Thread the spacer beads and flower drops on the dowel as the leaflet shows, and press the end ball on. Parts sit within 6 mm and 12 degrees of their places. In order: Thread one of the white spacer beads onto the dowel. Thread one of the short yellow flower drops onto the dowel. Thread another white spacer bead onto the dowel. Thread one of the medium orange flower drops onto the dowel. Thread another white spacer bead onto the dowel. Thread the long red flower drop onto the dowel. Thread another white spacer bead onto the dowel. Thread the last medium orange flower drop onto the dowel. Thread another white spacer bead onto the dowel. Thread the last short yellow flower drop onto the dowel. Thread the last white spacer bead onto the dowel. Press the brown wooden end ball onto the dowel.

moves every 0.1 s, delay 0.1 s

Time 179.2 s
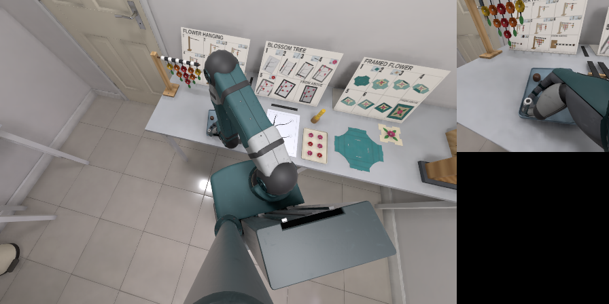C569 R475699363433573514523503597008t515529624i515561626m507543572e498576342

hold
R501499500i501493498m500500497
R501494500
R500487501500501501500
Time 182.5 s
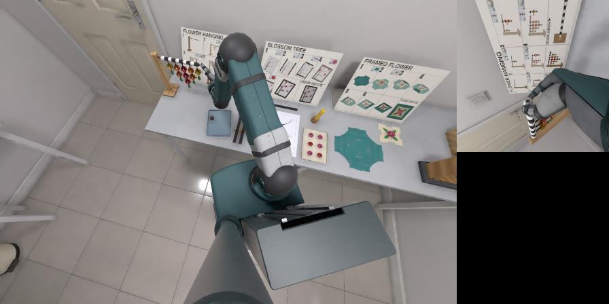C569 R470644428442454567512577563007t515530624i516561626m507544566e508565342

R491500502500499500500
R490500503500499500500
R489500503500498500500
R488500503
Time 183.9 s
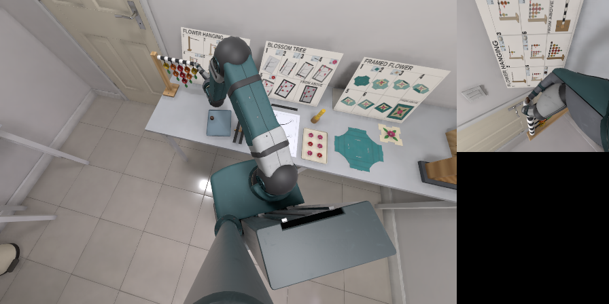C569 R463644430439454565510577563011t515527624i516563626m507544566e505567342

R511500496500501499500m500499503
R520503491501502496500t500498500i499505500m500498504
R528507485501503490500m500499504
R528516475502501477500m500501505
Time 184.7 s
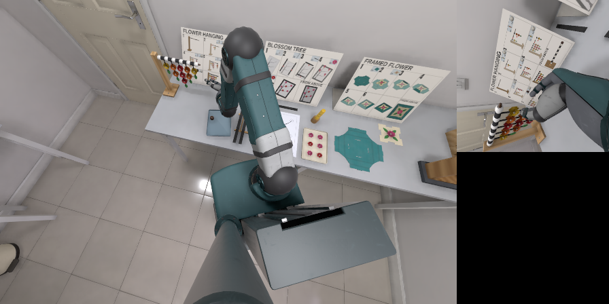C569 R479658411420497560550553569019t515523624i515571626m507543574e512561340

R517530462502487458500
R516529462501485459500
R515529463500483460500
R512531464499481462500
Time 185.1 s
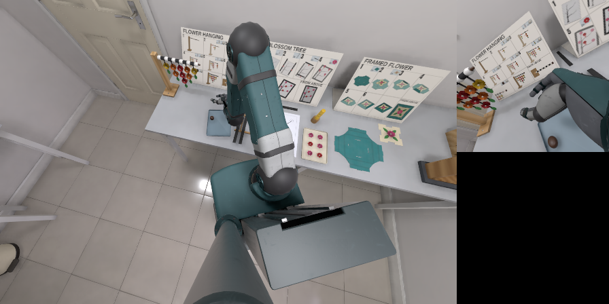C569 R486671396421540546557522579019t515523624i515571626m507543574e514559340

R509532467499480465500
R499533478499482474500
R489532490499487485500
R486524499500492493500
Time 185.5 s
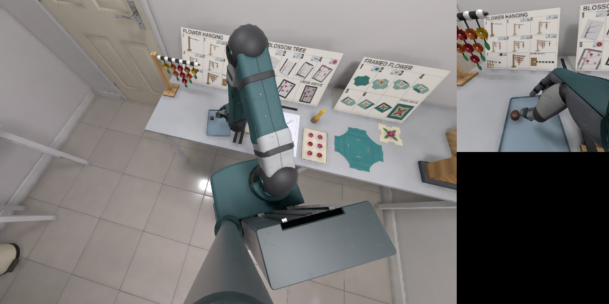C569 R488686384437573526539501592019t515523624i515571626m507543574e514560341

R489514502500496498500
R495506501
hold
hold
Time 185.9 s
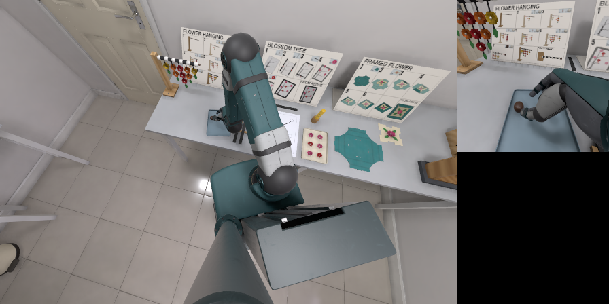C569 R485692384438575522534500594019t515523624i515571626m507543574e510566343

hold
R498502501
R496504501500499500500
R493508502
R491512504500498500500
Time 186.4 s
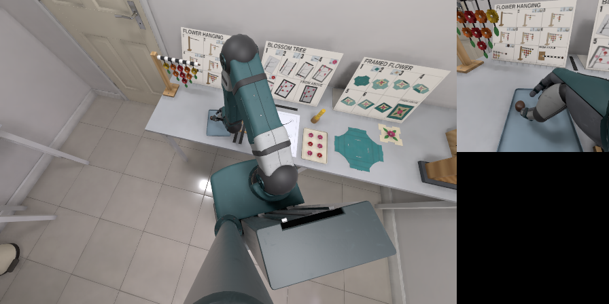C569 R483693384438575522533500594019t515523624i515571626m507543574e510567343

R489514504500498500500
R489513504500498500500
R492509502
R495505501500499500500
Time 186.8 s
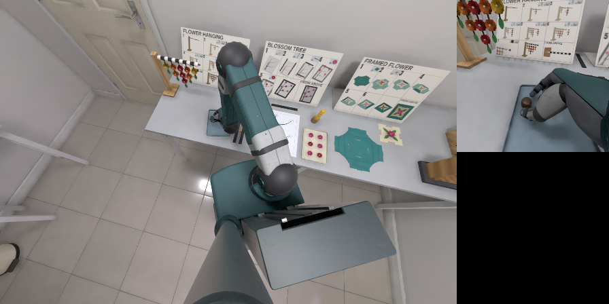C569 R479699386437575520530500595019t515523624i515571626m507543574e506573345

hold
hold
R500500500
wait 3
R501499501t500505500i500492500
hold
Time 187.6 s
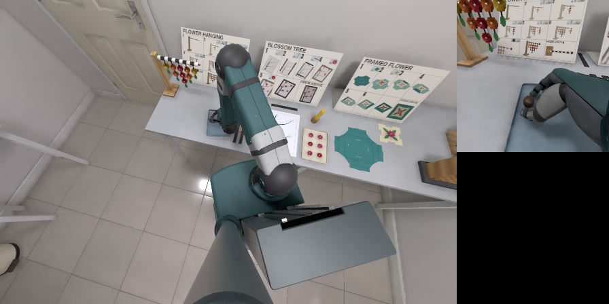C569 R478700386437575520530500595019t515523624i515571626m507543574e506574345

R501499501t500505500i501492499
Rt500505500i501492499
Rt500504499i501494499
Rt501507498i501492498m500500497
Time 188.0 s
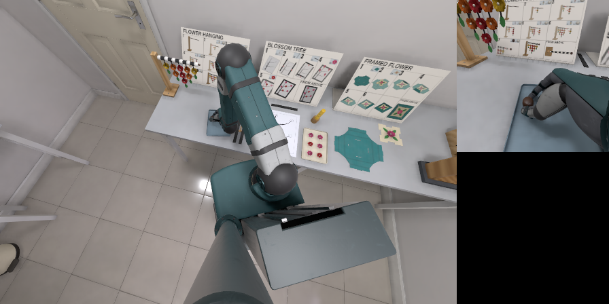C569 R478699386437576520530500595011t515527625i515563626m507543574e506574345

hold
Rt501510498i501491498m500500497
Rt501509498i501492498m500500497
hold
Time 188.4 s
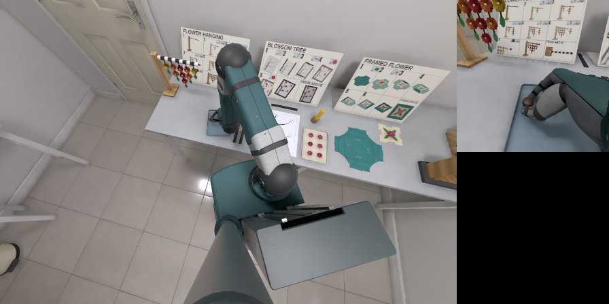C569 R478699386437576520530500595011t515527625i515562626m507544571e506574345

R500499500m500500497
R500494500
R500488500500501501500m500500497
R501477503500503504500
R502468508499507509500
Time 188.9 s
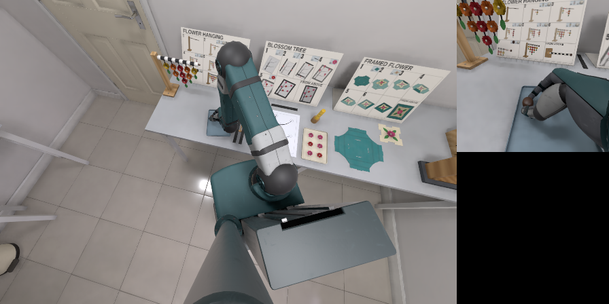C569 R478697386437575520531500595011t515527625i515562626m507544567e506571344

R504465516498515519500m500501498
R505466523497521529500
R504467528497523534500
R504466530497522536500
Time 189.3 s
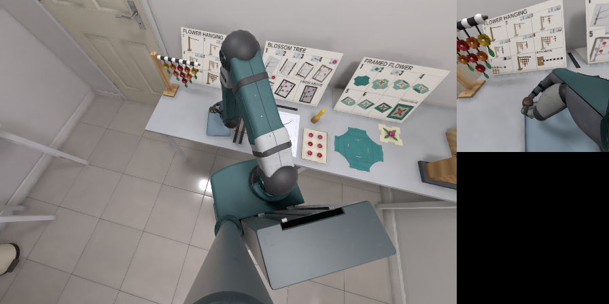C569 R479682393425557533548513587011t515527625i515562626m507545565e510563341

R504465530497521538500
R504466530497519539500
R503466531497517539500
R503465531496515540500
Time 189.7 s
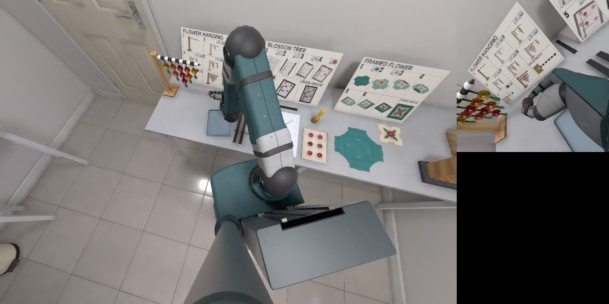C569 R480665407418514556555547569010t515528624i515561626m507545564e512561341

R503465531496514540500
R501467531496511539500
R491474527497506531500
R482482521498502521500
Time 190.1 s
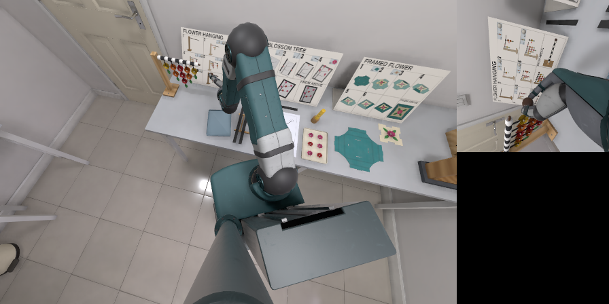C569 R481649421435473571531576557010t515528624i515561626m507545564e513559340

R482491513499500511500
R486497506499499504500
R493499502500499500500
hold
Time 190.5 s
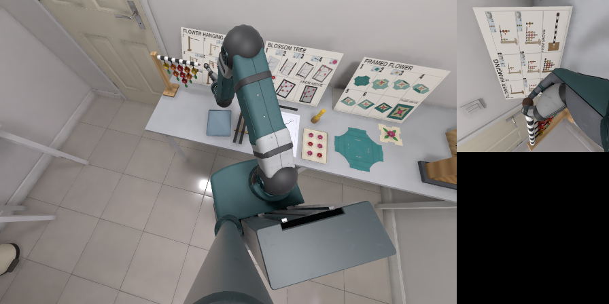C569 R475644427443462573515582555010t515528624i515561626m507545564e511560339

hold
hold
R496501501500499500500
R491501502501499500500
R490501502501498499500
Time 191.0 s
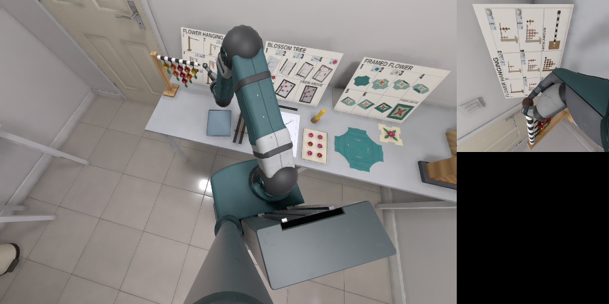C569 R473644427442462572515582555010t515528624i515561626m507545564e510561340

R492501502
R493500502501499500500
R493500502
R491500502500499500500
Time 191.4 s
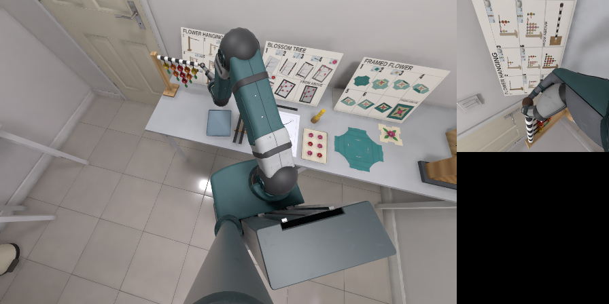C569 R470644428440462570514581557010t516528624i515561626m507545564e509562340

R490500503
R494499503500499500500
R499500500
hold
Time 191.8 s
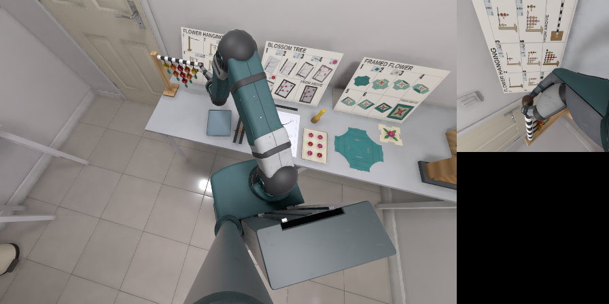C569 R467644429439461569513581557010t516528624i515561626m507545564e508562340

R500500500
hold
hold
R500500501
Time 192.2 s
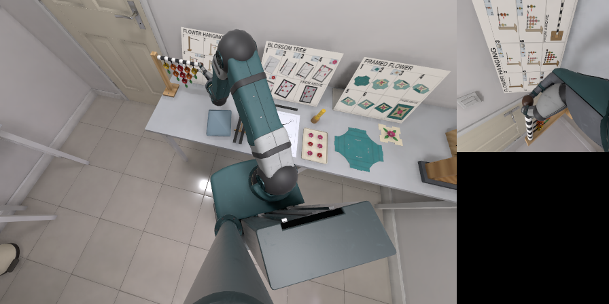C569 R467644429439461569513581557010t516528624i515561626m507545564e508562340

R499500502
R499499501
hold
R498499500
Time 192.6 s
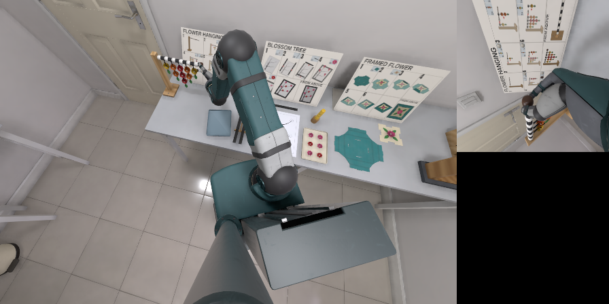C569 R467644429439461569513581557010t516528624i515561626m507545564e507562340

R498500499
R498501499
R499502499
R499502501
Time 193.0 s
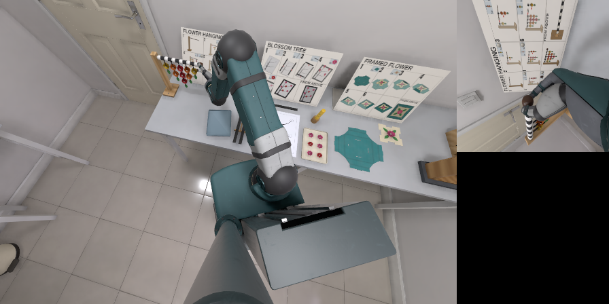C569 R466644429439461569513581557010t516528624i515561626m507545564e507563340

R499502502
R499501502
R499499502
R499498501t501509498i500496499
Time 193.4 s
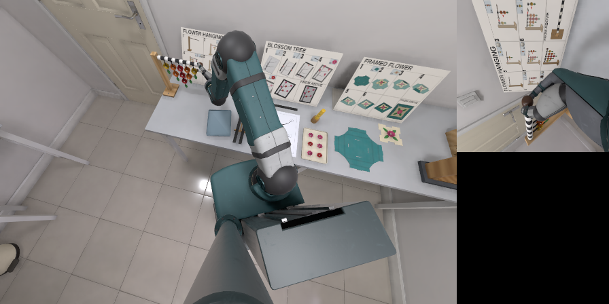C569 R466644430439461569513581557010t515527624i516559625m507545564e507563340

hold
R499499500
R499500500500500500500
hold
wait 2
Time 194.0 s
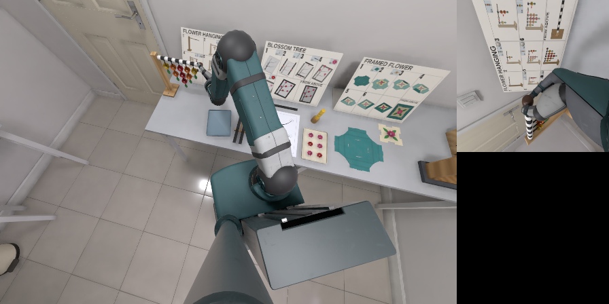C569 R466644429439461569513581557009t516528624i515560626m507545564e507563340

Rt500504499i500497499
Rt499500500i500499500
R500500500t500498500i500502500
Rt500496500i500504500
Rt500493500i500510500m500500502
Rm500498504
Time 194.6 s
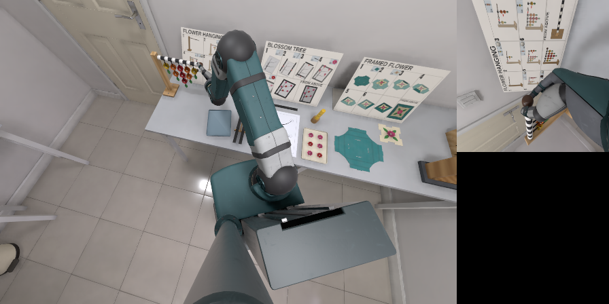C569 R466644429439461569513581557014t515525624i515563626m507545564e507563340

Rt500499500i500506500m500498505
Rt500502500i500501500m499499507
Rm499501506
R501500500
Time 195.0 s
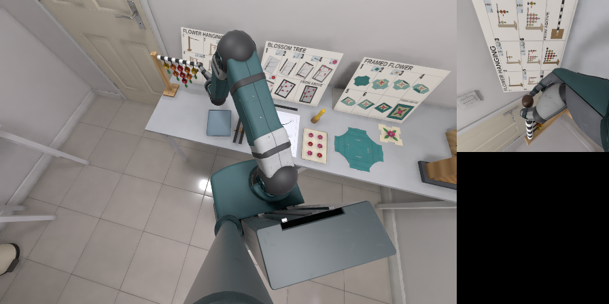C569 R466644429439461569513581557019t515522624i515571626m506543571e507563340

R502500500
R504500499m500500501
R509499497500501500500
R515499495500502500500
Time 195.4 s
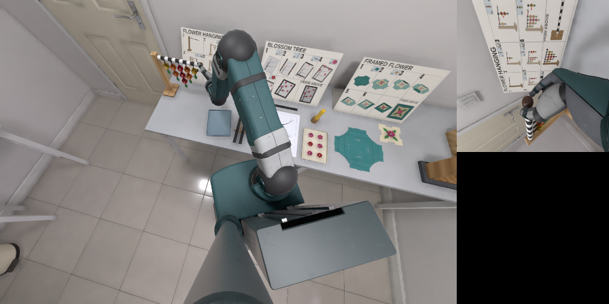C569 R467644429439461569513581557019t516523624i515571626m506544574e507562340

R516499495500502500500
R512499497
R506500498500501500500
R503500500
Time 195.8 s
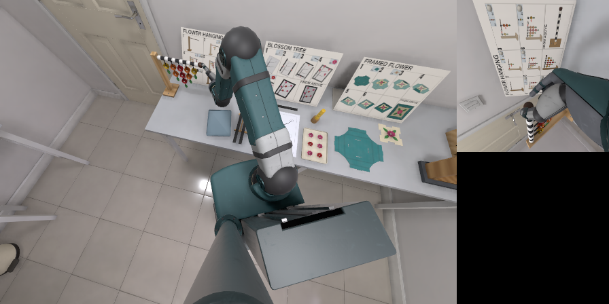C569 R472643427441462571515581556019t515523624i515571626m506543574e509561339

hold
hold
hold
Rt500512500i501487500
hold
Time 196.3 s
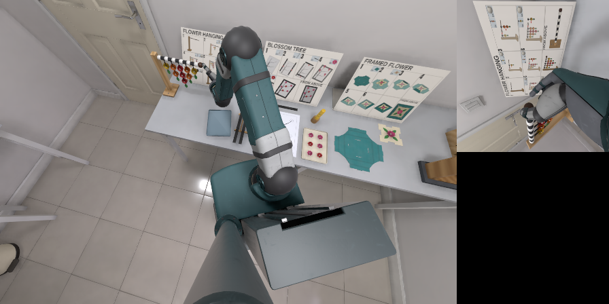C569 R473643427441461571515581556018t515523624i515570626m506543574e510560339

Rt500512500i500492499
Rt500504500i500495499
Rt500499500
Rt500504498i501492498m500500499
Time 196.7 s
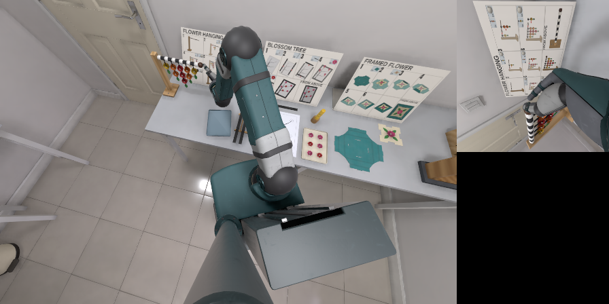C569 R473643427441461571515581556001t516535625i516558625m506544574e510561339

Rt500501500i500499500m500500501
Rt500507498i500495498m500500499
Rt501512496i502491496m500500497
Rt500498501i500503501m500500501
